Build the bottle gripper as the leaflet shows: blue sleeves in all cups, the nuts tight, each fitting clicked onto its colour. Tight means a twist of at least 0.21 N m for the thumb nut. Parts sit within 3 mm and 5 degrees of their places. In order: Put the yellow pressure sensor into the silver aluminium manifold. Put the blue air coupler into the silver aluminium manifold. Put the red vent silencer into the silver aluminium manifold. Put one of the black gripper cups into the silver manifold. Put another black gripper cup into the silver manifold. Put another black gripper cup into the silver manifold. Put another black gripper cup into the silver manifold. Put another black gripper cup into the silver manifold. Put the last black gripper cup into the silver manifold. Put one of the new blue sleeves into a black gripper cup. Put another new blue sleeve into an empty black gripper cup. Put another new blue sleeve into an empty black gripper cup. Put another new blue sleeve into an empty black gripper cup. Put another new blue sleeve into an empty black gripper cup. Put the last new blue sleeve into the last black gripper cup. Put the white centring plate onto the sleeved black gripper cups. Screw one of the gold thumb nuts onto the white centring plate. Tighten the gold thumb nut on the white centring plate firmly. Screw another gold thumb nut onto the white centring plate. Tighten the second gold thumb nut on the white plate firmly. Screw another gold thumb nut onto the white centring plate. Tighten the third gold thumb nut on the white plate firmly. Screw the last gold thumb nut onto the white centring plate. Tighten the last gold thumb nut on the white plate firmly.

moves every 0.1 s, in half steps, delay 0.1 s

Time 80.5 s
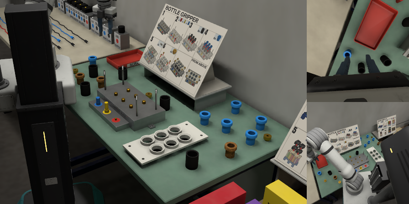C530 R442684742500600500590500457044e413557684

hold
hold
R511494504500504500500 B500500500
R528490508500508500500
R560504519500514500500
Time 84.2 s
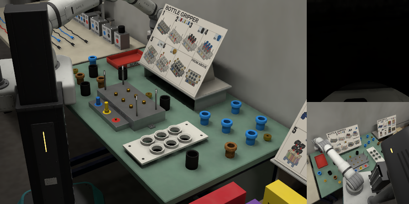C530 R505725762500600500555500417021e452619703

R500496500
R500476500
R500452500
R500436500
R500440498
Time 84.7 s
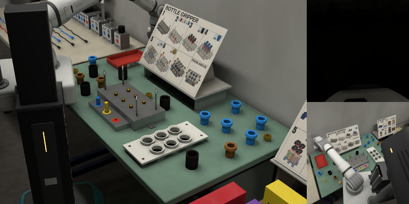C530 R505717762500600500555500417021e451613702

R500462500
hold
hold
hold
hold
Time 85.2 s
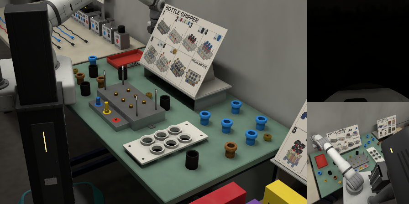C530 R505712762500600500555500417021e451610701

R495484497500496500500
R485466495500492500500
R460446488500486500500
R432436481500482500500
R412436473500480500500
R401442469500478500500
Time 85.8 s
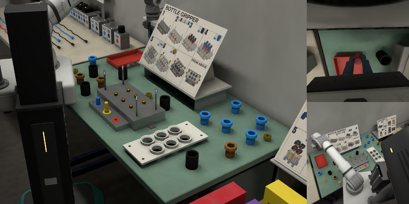C530 R495701760500600500564500423021e443591698

R396450468500478500500
R394452469498478500500
R394452469498478500500
R394452469498478502500
R396454468498476502500
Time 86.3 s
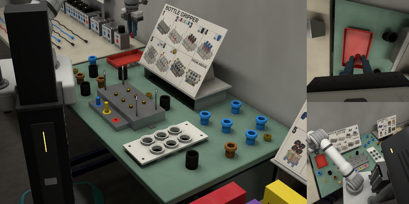C530 R469689752501600500577499437021e427569691

R396456468498478502500
R395460471500478500500
R399470472500480500500
R425488478500484500500
R456506485498490502500
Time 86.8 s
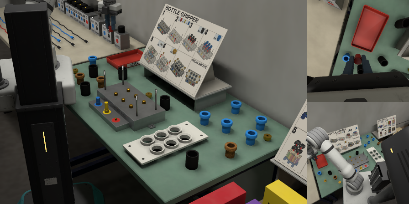C530 R443679744501600500588499453021e412556683

R482510494498494502500
hold
R498500500
hold
hold
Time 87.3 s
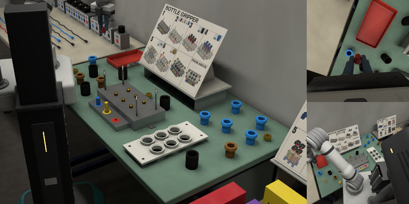C530 R439680743500600500590500456021e412556683

R506500499500502500500 B498500501
B493500494
R503498497 B486500482
B478501467
R503498495 B470501452
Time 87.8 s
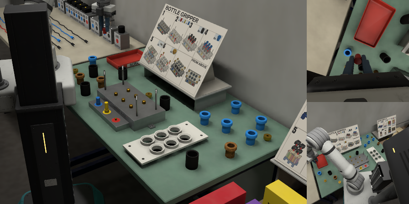C530 R443681738500600499589500454021e414556677

B463501439
B456501428
R502498498 B451501416
B447501404
B444502393
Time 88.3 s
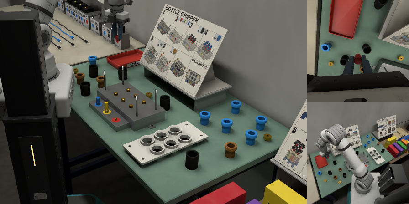C530 R463680707500600500580500440021e426556650

R502500500 B440504381
B439504374
B440504370
R502502502 B442505365
B442509368
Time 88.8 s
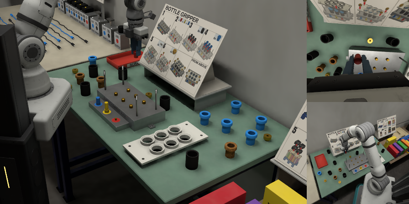C530 R488680654500600500562500422021e438556607

B444508378
B449505388
R507506505 B453507394
B454511410
R485490499 B463506429
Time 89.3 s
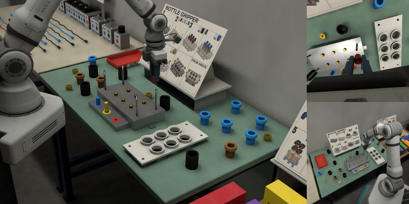C530 R502681596499600500536500407021e440556568

B472503443
R512508506 B480505457
B488507475
R491494504
R505504505
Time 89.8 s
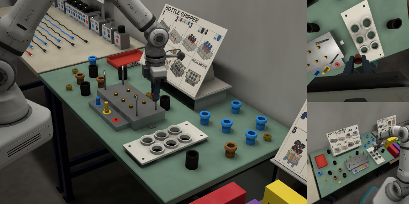C530 R501680571500600500525500403021e439556553

hold
hold
hold
hold
hold
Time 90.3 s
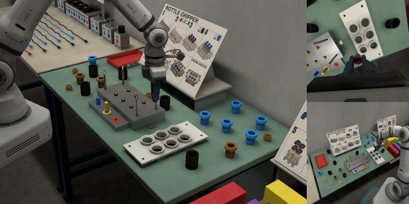C530 R502680570500600500524500403021e439556553

hold
hold
hold
R491494506500498500500 B500500500
R479492515500494500500
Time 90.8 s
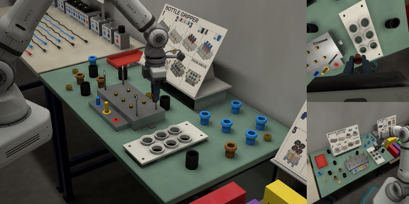C530 R502680570500600500524500403021e438556553

R456506531500490500500
R439528547500486500500
R429546557500484500500
R423552557500482500500
R422556555500482500500
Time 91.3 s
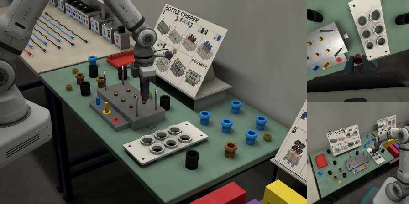C530 R489686580500600499534499406021e434555560

R425558556500482502500
R427560556502482502500
R428562553502482500500
R435566548502484500500
R446570541500484500500
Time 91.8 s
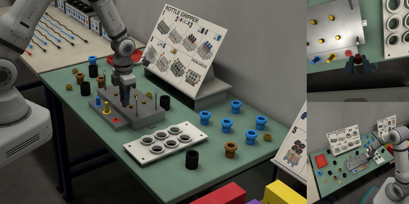C530 R470701594500600500549500413021e435560573

R465560526500488500500
R482542512500492500500
R495520503
hold
hold
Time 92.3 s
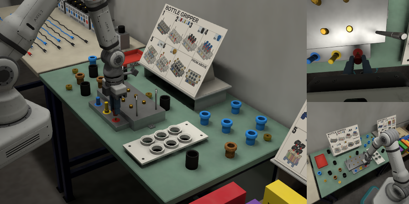C530 R464713599500600500555500417021e438566580

hold
R500508498
R500518498
R500524500
R500524500
